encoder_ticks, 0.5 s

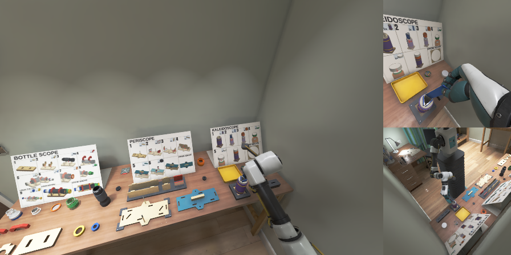R joints 8 29 114 -1 -90 67, 465 -425 1035, 26 6 -96, 51 -85 8, 0, tips 15 39 124, 24 53 125, 7 52 125, -10 43 56, -22 42 51. Torso joints 448. Base. Camera 78 -22 1573, 83 -15 -53, -18 -98 0
2139,2384,3341,2034,1029,2814,0,15,39,124,24,53,125,7,52,125,-10,43,56,-22,42,51,448,0,0,2048

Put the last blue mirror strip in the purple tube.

2292,2212,3189,1814,947,2626,0,16,59,116,22,44,121,5,42,119,-10,42,56,-21,42,51,448,0,0,2048
